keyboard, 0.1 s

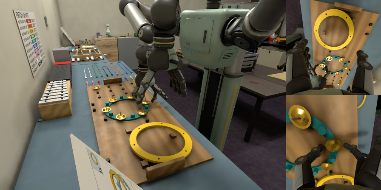R 12 384 738, 3 100 0, 98 -3 18, 54, tips 0 -36 145, 23 103 129, 0 35 146, -23 102 129. L 57 226 477, 0 100 0, -90 0 -43, 126, tips 0 76 145, 23 -74 147, 0 -74 147, -23 -74 147. Base. Camera 1239, 0 43 90, 100 0 0

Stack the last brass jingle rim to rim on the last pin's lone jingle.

R> r2
